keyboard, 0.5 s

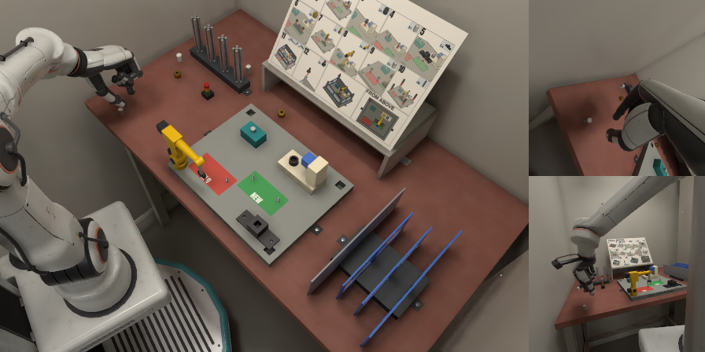R -369 865 798, 26 96 -6, 30 -2 95, 11, tips 22 43 176, 22 89 178, 9 62 105, -14 57 94, -30 55 84. Base. Camera 956, 0 85 53, 100 0 0

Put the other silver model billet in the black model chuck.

> a18 f21 w4 q1 l1
